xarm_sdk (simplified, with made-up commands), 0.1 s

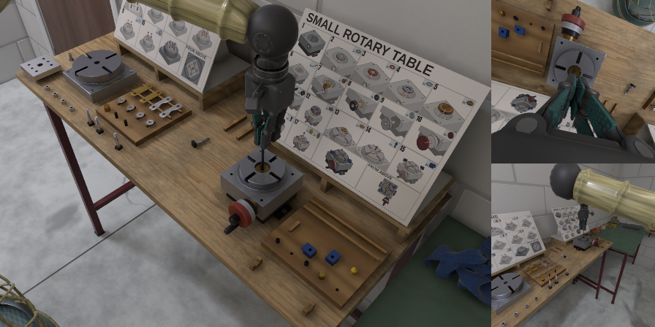R 725 -539 1042, 0 0 -100, 5 100 0, 4. Base. Camera 181 -946 1650, 53 45 -71, 65 -76 0
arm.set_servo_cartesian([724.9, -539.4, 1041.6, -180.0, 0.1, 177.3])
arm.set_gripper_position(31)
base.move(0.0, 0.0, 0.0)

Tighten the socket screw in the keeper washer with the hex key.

arm.set_servo_cartesian([724.7, -540.6, 1040.2, -180.3, -0.3, 169.4])
arm.set_gripper_position(0)
